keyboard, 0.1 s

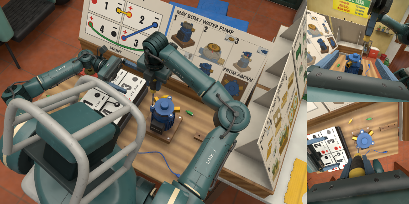R 29 845 591, 1 100 1, 86 0 -51, 29. L -56 920 666, 88 1 -47, -47 -1 -88, 110. Base. Camera 1163, 3 85 52, 100 -3 0

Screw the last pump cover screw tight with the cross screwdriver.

R> d1 f1 x29
